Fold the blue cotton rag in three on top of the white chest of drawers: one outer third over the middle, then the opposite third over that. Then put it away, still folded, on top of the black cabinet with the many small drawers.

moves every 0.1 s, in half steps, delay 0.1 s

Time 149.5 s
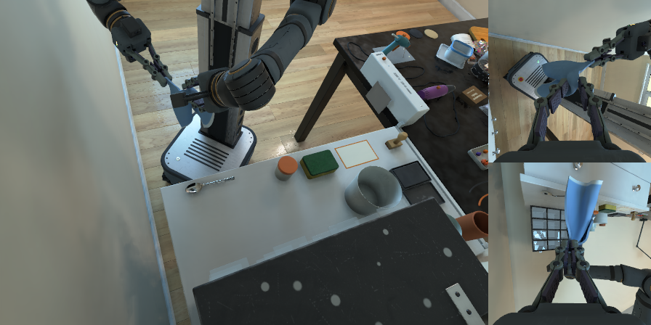C560 R465616370567533433571500571003e461564474 L484614357451571551469431566032e549575400

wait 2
L505500498
L507500494
L510502492
L511502490
L512504488
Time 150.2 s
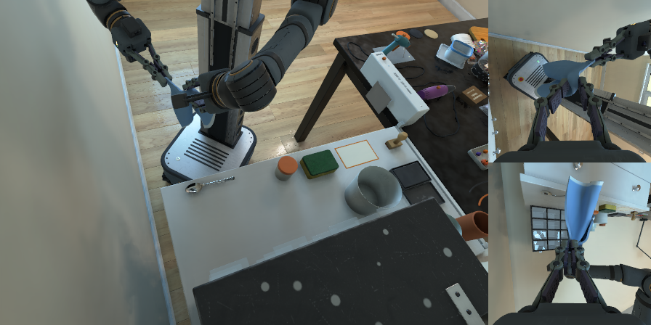C560 R465616370567533433571500571003e461564474 L484614356451571551469431566031e549575399

L512504488
L512502488
L510502493
L510504493
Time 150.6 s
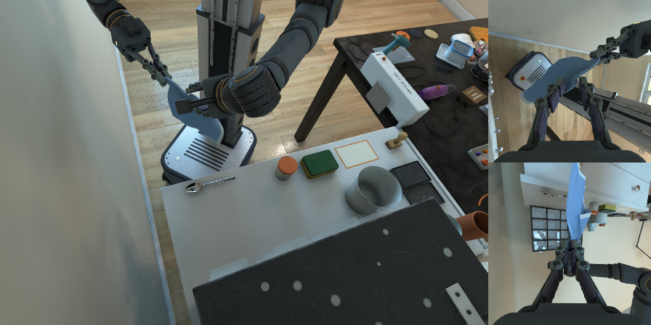C560 R465616370567533433571500571003e460564475 L486615354451571551469431566034e552574397

L510504493
hold
L503500499
hold
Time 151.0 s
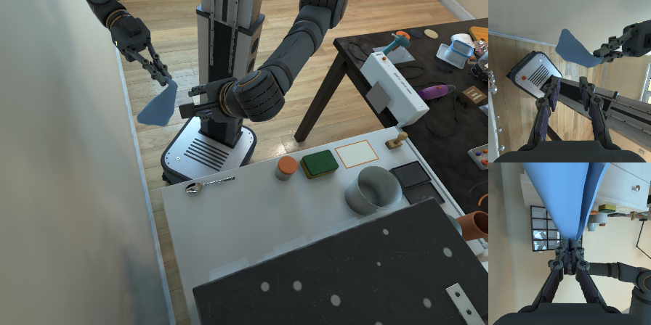C560 R465615370567533433571500571003e460564475 L488616352451571551469432566035e553574395

hold
hold
hold
L500498504
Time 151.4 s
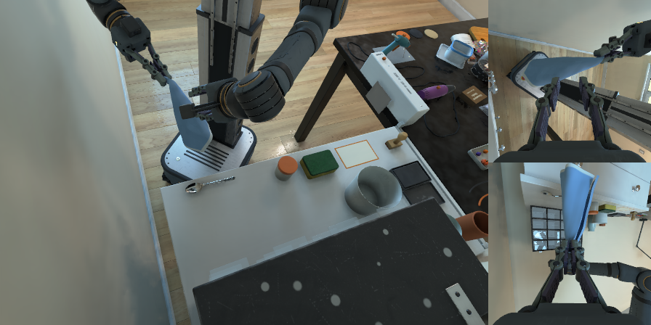C560 R465615370567533433571500571003e460564475 L488616352451571551469432566035e553574395

hold
hold
hold
hold
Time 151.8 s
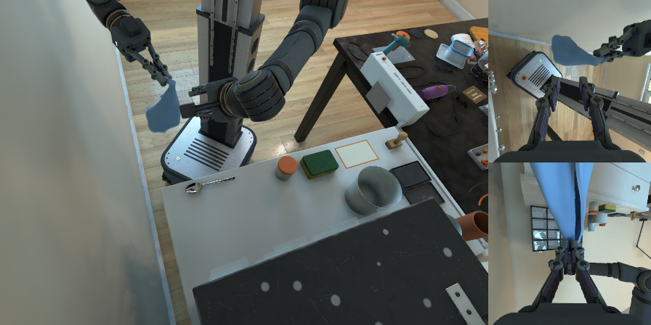C560 R465615370567533433571500571003e460564475 L488616352451571550469432566035e554574396

hold
hold
hold
hold
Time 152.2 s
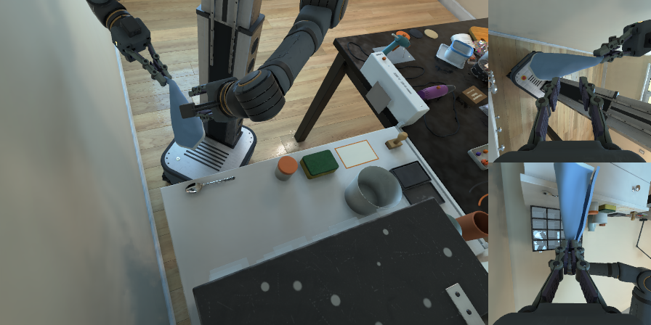C560 R465615370567533433571500571003e460564475 L488616352451571550469432566035e554574396

hold
hold
hold
hold
